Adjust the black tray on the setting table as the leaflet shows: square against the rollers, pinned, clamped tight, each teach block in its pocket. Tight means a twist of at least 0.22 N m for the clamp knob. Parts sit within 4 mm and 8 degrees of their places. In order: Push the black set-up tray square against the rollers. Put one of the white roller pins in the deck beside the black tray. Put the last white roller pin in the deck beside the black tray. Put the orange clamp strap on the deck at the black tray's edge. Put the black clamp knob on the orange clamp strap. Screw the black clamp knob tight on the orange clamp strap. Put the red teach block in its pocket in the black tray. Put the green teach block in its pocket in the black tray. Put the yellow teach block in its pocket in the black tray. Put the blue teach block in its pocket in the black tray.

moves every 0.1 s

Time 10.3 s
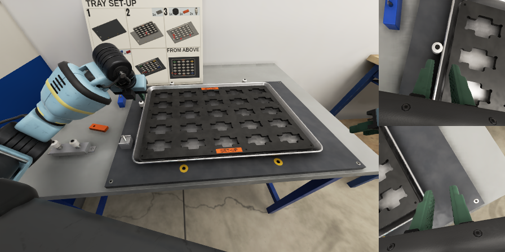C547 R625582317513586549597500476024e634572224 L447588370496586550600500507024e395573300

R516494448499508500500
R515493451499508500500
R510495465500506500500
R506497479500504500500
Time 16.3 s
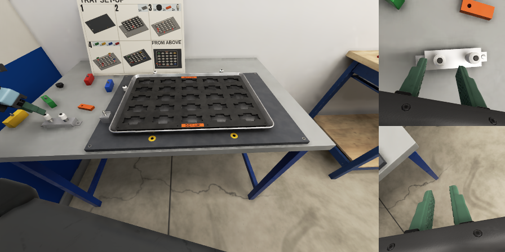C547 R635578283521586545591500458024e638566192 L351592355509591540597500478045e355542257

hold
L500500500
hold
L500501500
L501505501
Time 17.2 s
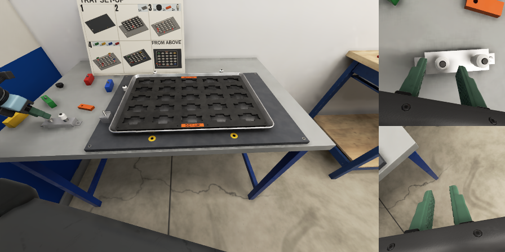C547 R635578283521586545591500458024e637566191 L351599356509591540598500478045e356545258

L500512502
L500506501
hold
hold
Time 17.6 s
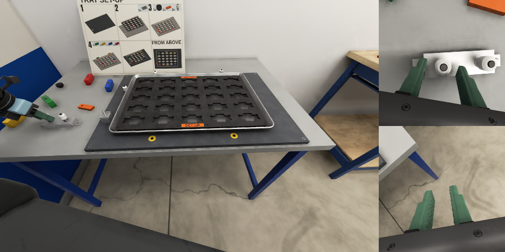C547 R635578283521586545591500458024e637566192 L351602357509591540598500478045e356547259

L500500500500500500493
hold
L500500500500500500493
L501500500500500500493
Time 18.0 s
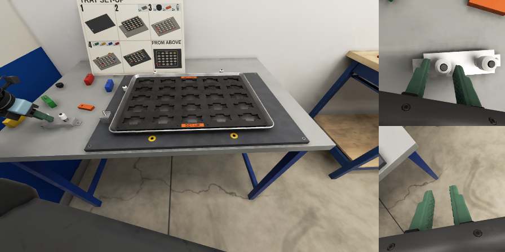C547 R635578283521586545591500458024e637566192 L351602357509591540598500478031e356547259

L501500500500500500493
L500500500500500500493
L499500500500500500493
L500500500500500500493
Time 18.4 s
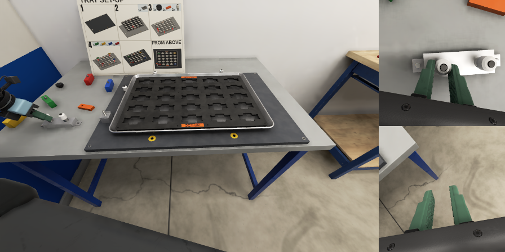C547 R635578283521586545591500458024e637566192 L351602357509591540598500478021e356547259

L500500500500500500493
hold
L500500500500500500493
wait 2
L500489500
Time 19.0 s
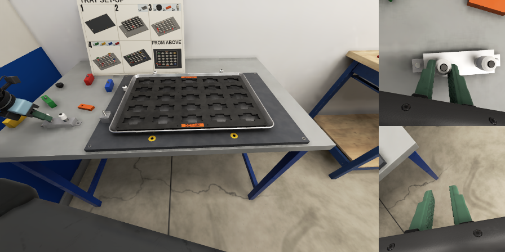C547 R635578283521586545591500458024e637566192 L351602357509591540598500478021e356547259

L501476500
L509465498
L521462494500499500500
L534470491500497500500
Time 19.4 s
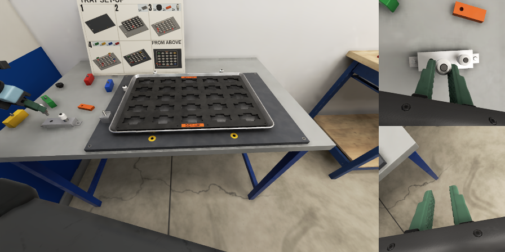C547 R635578283521586545591500458024e638566191 L358587355508591540598500479021e355542257

L545483488500497500500e498484491
L550494487500497500500e499489493
L551498486500497500500e499493494
L551500486500497499500e500500500
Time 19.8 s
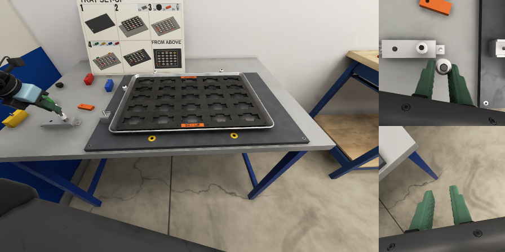C547 R635578283522586545591500458024e638566192 L379585349506591540599501484021e355537254

L551499487501496499500
L551500487500496499500
L551499487500497500500
L550499487500497500500
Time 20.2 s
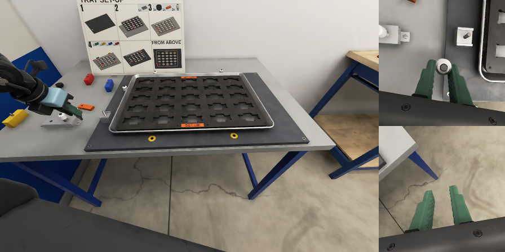C547 R635578283521586545591500458024e637566192 L402585343504591540599501489021e355543258

L551499487501496499500
L551499486501496499500
L551499486500496500500
L551500487500496500500e529535540
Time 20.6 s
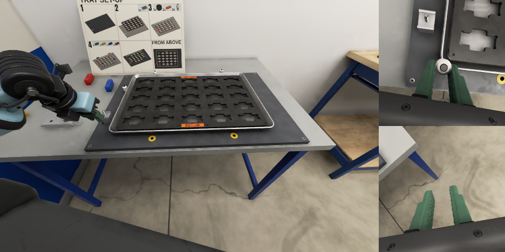C547 R635578283522586545591500458024e638566192 L424585337502591541600500495021e362560271

L552500487500497499500e533527540
L551499487500497499500e533515539
L551500486500497500500e534503539
L551500486500497500500e535494538
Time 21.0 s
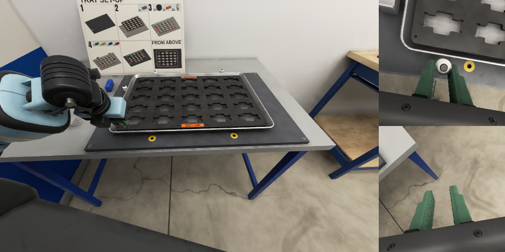C547 R635578283522586545591500458024e638566192 L446585331499591541600501500021e377568288

L550503487500497499500e535489535
L542513488499498499500e529491526
L531522491499498499500e520495516
L517524495e508497506
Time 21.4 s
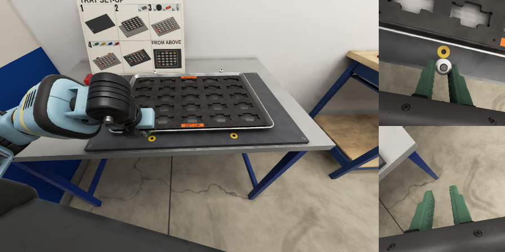C547 R635578283521586545591500458024e637566192 L462592327498591541600500504021e390564300

L506521498e500501500
L500512500
hold
L500499500
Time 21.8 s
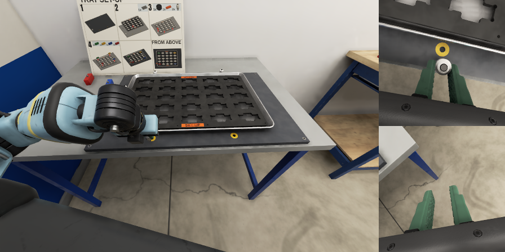C547 R635578283521586545591500458024e637566192 L463596326498591540600500504021e390564300

hold
L500500501
L499502507
L499504513
L499505516
